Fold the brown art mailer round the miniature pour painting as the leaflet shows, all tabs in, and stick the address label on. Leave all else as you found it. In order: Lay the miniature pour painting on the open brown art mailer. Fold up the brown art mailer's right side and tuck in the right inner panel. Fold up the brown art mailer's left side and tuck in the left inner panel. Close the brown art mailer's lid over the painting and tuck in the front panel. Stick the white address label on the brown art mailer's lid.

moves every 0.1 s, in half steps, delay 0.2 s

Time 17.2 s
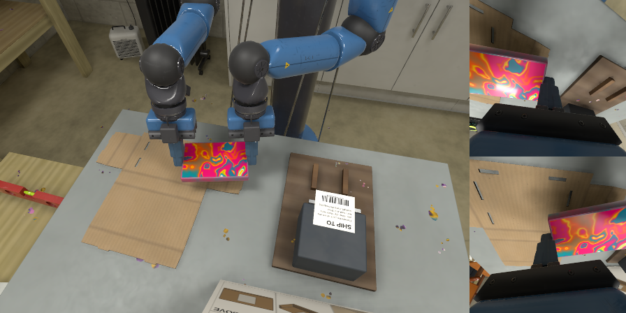C554 R463638344498597474600502500000e476591438 L506639344503597474600497501000e571595403

B502500488
B501500490
B501500492
B501500495
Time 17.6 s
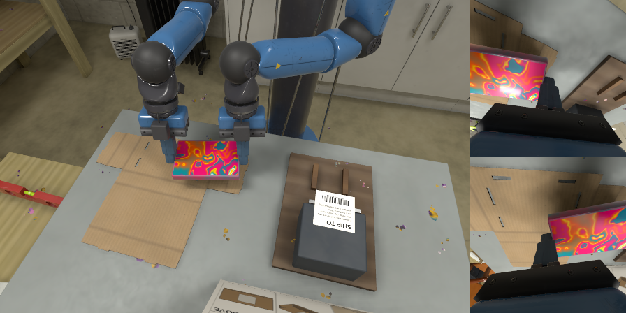C554 R459638346497597474600502496000e475591439 L501639345502597474600497497000e568595400

hold
B500500499
B500500497
B501500494
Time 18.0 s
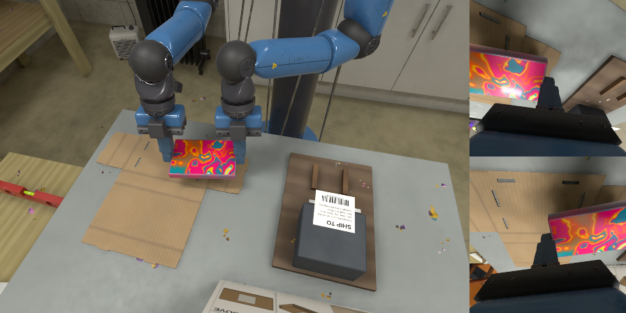C554 R457638347497597474600502495000e474591440 L500639345502597474600497496000e567595399

B501500492
B502501490
B502501488
B502500486
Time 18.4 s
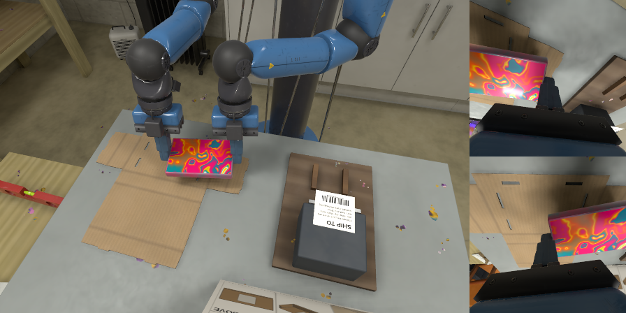C554 R455638348496597474600502493000e474591441 L497638345501597474600497494000e566595399

B502500484
B503500484
B503500484
B503500484
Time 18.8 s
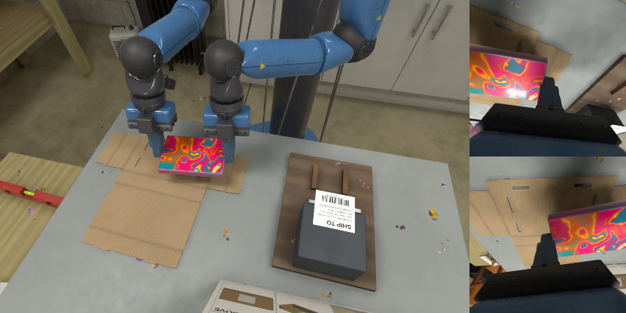C554 R450638351495597475599502488000e474591442 L492639346500597474599497490000e564595396

B502501484
B502501485
B502500486
B502500488
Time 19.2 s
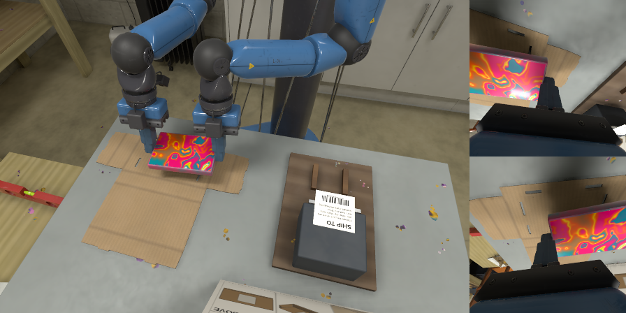C554 R445638354494597475599502484000e473591444 L487639347499597474599497485000e561595394

B502500490
B501500492
B501500495
hold
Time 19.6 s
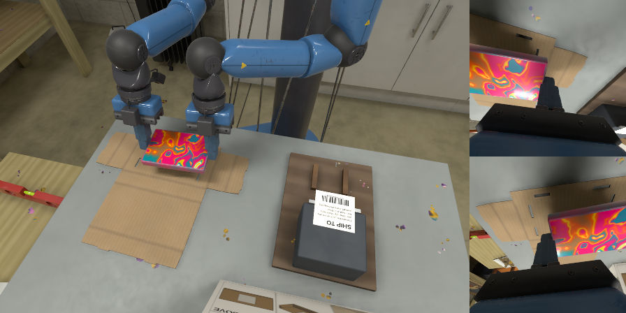C554 R442638357493597475598502480000e472591446 L483638348498597474598497481000e558595392

B500500498
B500500494
B502501489
B503501487
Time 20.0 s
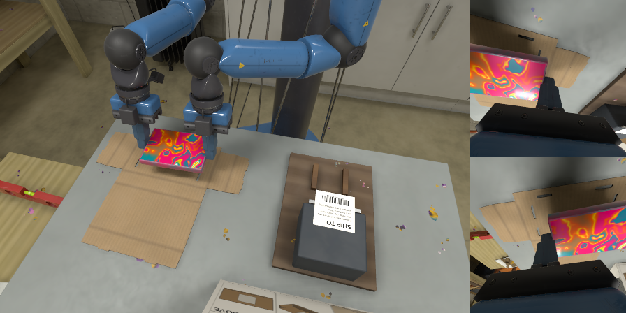C554 R441638358493597475598502479000e472591447 L482639349498597474598497480000e558595392

B502500487
B501500489
B501500492
hold
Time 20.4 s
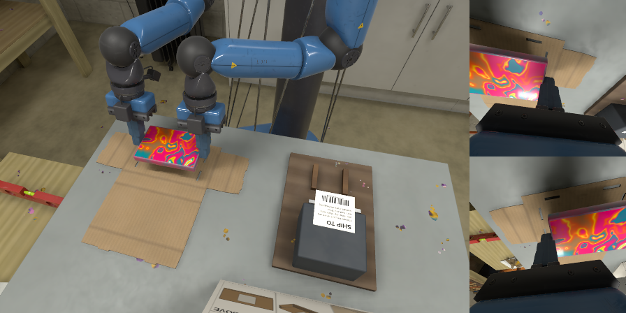C554 R437638360492597476597502475000e472591448 L478639350497597474597497477000e555595390

hold
hold
R514502497 L484498501501502506500
R511516498 L483510500501504506500
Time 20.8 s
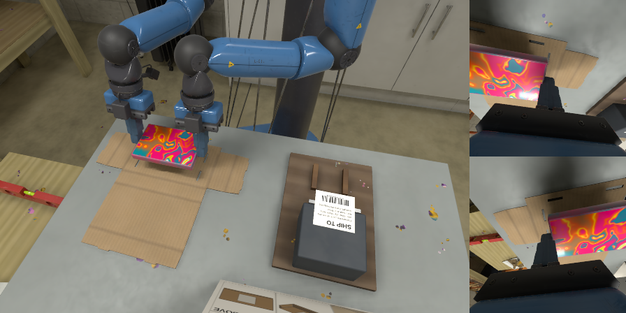C554 R436638361491597476597502474000e472591449 L477638350496597474597497476000e554595390

R510532500499502494500 L480524501
R509544501 L481536499501504506500
R510550500 L482544498
R513542499499500497500 L484534499
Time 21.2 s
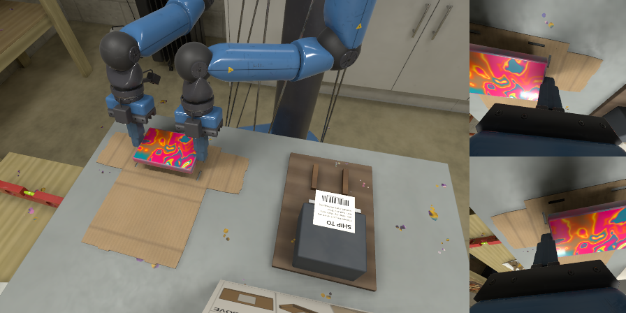C554 R435643361492597476596502473000e472592449 L476643350496597475597497475000e554595390

R510526500 L486518500
R499508502 L496504495
R485498507 L508496491
R466492518500500500500 L516494491
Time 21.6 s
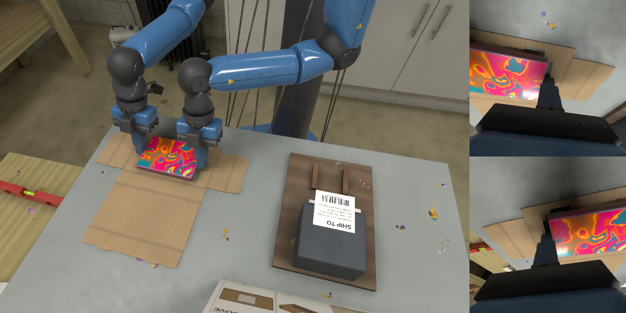C554 R435650362491597476596502472000e472592449 L476650349495597475596498473000e554595390

R453486526 L515494493
R443488526501500503500 L513498502
R435492524 L512500511
R431496523 L508502513
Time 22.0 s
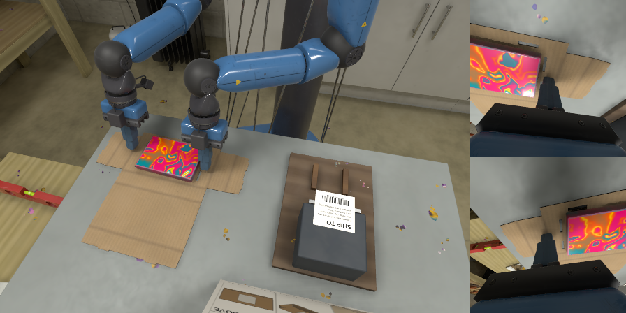C554 R427648366492597476596501473000e470592450 L478649348493597475596500473000e557595391

R429500522 L505506511
R430502520 L502508508
R437504517 L501510506
R460510512 L502510501
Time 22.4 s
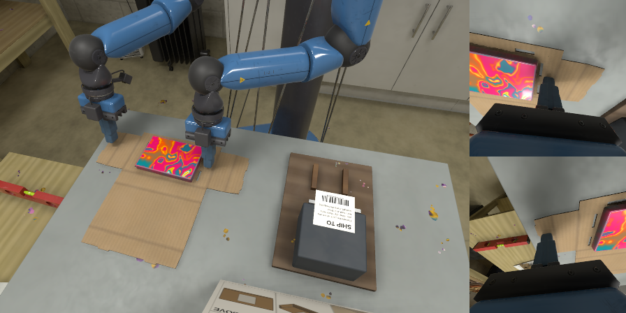C554 R412648370491597476596502473000e465591449 L480650350493597475596500473000e559595392

R487514505 L501510498
R500516500 L501516498
R501516498 L501520498
hold
